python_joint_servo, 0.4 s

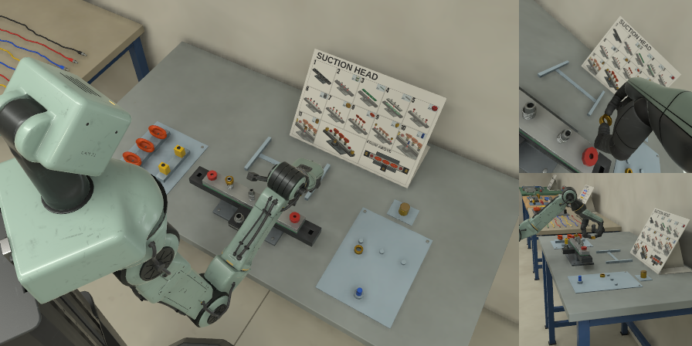R joints -18 6 124 10 -93 -13, 521 204 145, 1 0 -100, 81 58 1, 9, tips 23 36 128, 24 74 131, 8 54 76, -13 51 68. Torso joints 730. Base. Camera 104 -464 1326, 24 54 -81, 89 -45 -4
arm.servo_j([-0.322, 0.109, 2.157, 0.178, -1.632, -0.233])
arm.gripper.move(0.009)
arm.move_thumb(0.023, 0.036, 0.128)
arm.move_index(0.024, 0.074, 0.131)
arm.move_middle(0.008, 0.054, 0.076)
arm.move_ring(-0.013, 0.051, 0.068)
torso.move(0.730)
base.move(0.000, 0.000, 0.000)

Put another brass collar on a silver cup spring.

arm.servo_j([-0.573, 0.021, 2.288, -0.007, -1.663, 0.008])
arm.gripper.move(0.000)
arm.move_thumb(0.023, 0.041, 0.126)
arm.move_index(0.025, 0.068, 0.128)
arm.move_middle(0.008, 0.053, 0.077)
arm.move_ring(-0.013, 0.050, 0.068)
